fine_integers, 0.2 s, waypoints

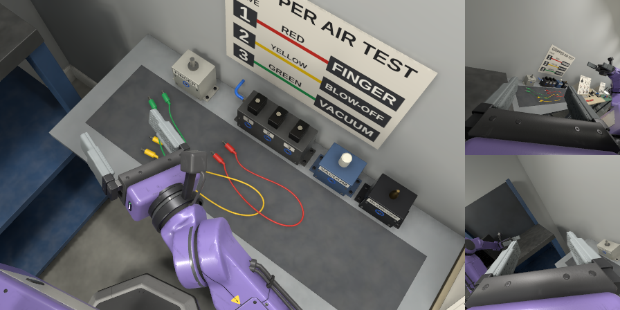R 375 -44 466, 50 87 -7, 80 -49 -34, 94. L 322 459 366, 72 -69 -7, -64 -71 30, 94. Camera 206 -293 1010, 34 16 -93, 42 -91 0
37477,-4404,46579,-17066,-6226,-12937,9400,32233,45854,36643,18493,-4297,15264,9400

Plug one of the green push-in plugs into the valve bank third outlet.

37774,-4272,45983,-17170,-6314,-12919,5400,32220,45834,36653,18496,-4298,15263,9400
